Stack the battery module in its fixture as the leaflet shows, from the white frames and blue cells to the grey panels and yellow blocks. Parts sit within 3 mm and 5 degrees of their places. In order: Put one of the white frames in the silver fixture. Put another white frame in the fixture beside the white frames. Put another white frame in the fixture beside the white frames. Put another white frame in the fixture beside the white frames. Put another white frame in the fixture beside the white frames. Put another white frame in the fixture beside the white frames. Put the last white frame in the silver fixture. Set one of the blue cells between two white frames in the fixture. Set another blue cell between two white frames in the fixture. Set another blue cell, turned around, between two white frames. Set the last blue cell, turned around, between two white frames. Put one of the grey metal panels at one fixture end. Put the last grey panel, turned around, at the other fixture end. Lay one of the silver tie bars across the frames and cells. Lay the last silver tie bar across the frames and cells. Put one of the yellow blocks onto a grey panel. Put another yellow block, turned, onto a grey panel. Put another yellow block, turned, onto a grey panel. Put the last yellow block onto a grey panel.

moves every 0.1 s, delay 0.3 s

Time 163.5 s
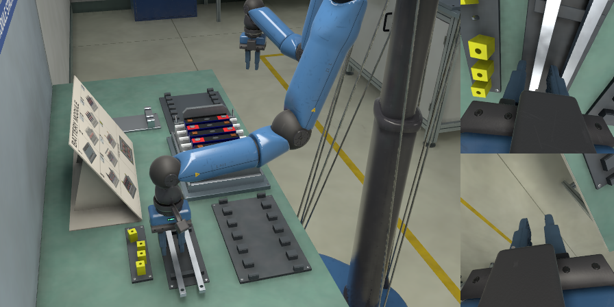C532 R522699721500600500402500519024e567659658 L464724493500600500597500525033e537656524

hold
hold
hold
L500499500
L500497500
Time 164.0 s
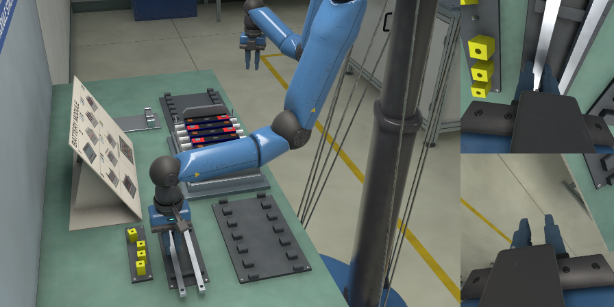C532 R522699721500600500402500519024e567659658 L464724493500600500597500525013e537656524

L500494501
L500487510
L501480521
L501480536
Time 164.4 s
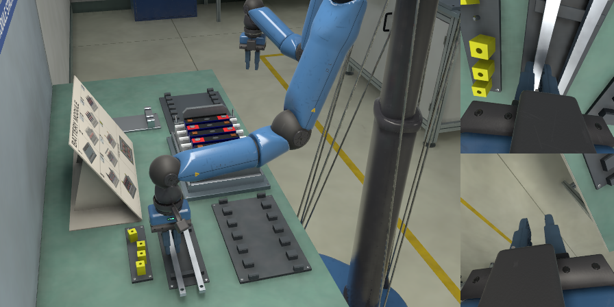C532 R522699721500600500402500519024e567659658 L464723493500600500597500525013e537656524

L500484547
L500487552
L499488553
L500488552
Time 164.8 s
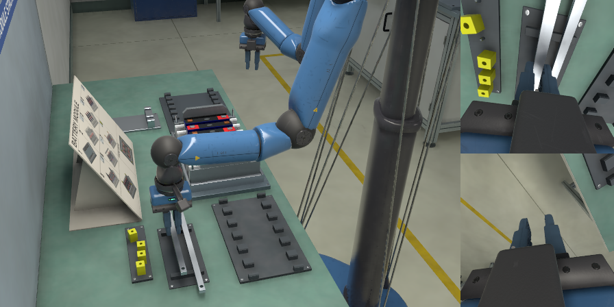C532 R522699721500600500402500519024e567659658 L464715508500600500597500525013e541657530

L500488552
L500488553
L500488553
L500488553
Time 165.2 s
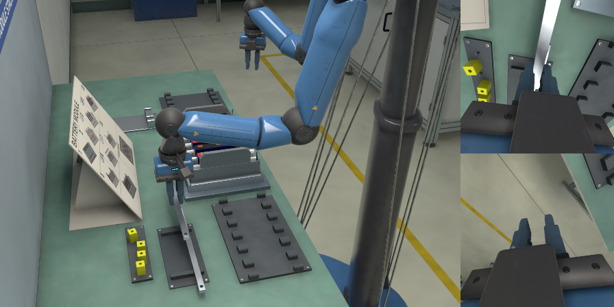C532 R522699721500600500402500519024e567659658 L464710531500600499597500525013e544658535

L500488553
L499488553
L499488552
L499488552
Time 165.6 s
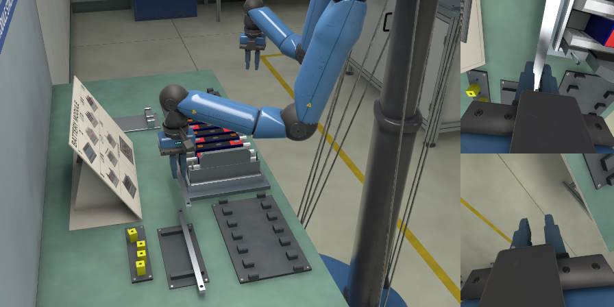C532 R522699721500600500402500519024e567659658 L465705551500600499597500525013e543658539

L499488552
L500489551
L500490546
L500495533
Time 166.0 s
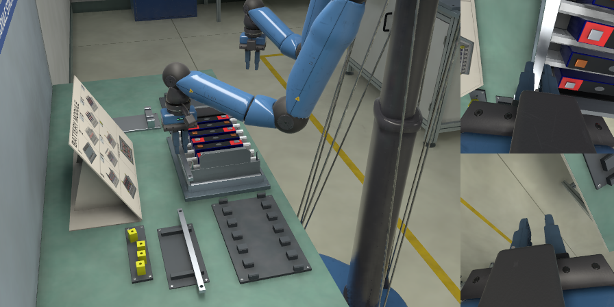C532 R522699721500600500402500519024e567659658 L465699578500600499597500525013e537656548

L500500518
L500501508
L500501503
hold
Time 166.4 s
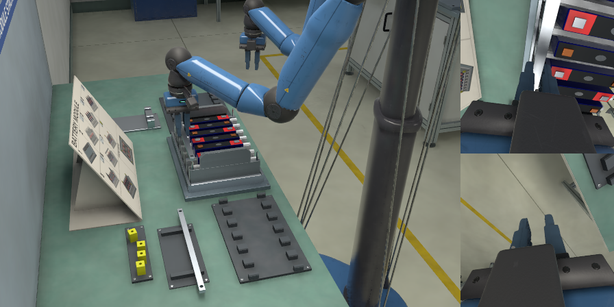C532 R522699721500600500402500519024e567659658 L465697592500600500597500525013e533653554

hold
hold
L501503500
L501506500500501500500
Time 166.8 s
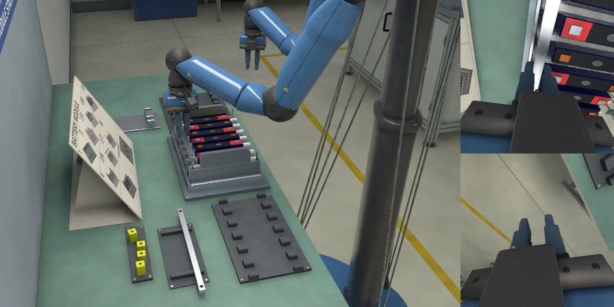C532 R522699721500600500402500519024e567659658 L465698593500600500597500525013e533653554

L501507500
L500507500
L500510500
L500512500
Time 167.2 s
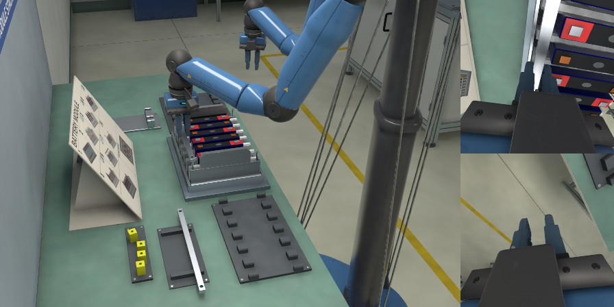C532 R522699721500600500402500519024e567659658 L465700594500600500597500524013e533653554

L500513500
L500511500
L501506500
hold
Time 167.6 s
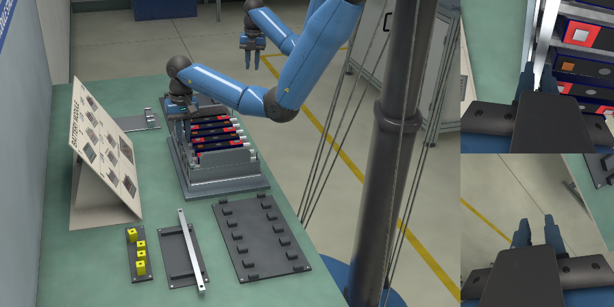C532 R522699721500600500402500519024e567659658 L465705594500600500597500524013e534653554

hold
L500500500500500500510
L500500500500500500506
hold
hold
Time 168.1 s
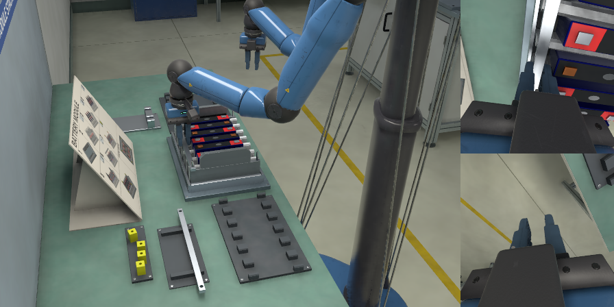C532 R522699721500600500402500519024e567659658 L465707594500600500597500524013e534653554

L501498500
L500495500
L500489500
L500483500
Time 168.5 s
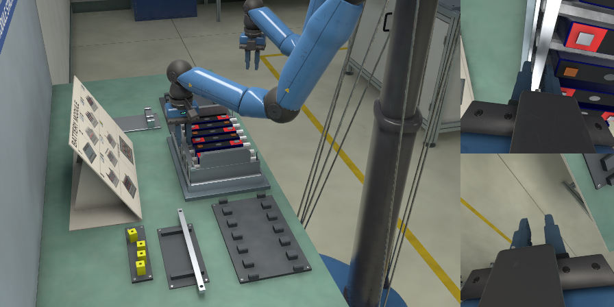C532 R522699721500600500402500519024e567659658 L465707594500600500597500524019e534653554

L502480490
L505480472
L507486456
L508496448
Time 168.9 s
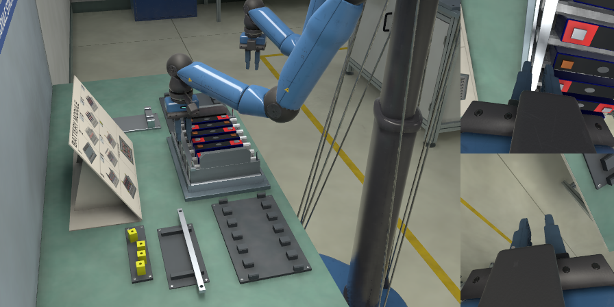C532 R522699721500600500402500519024e567659658 L465700592500600500597500524019e534654553

L509502445
L509503445
L509502446
L509502446
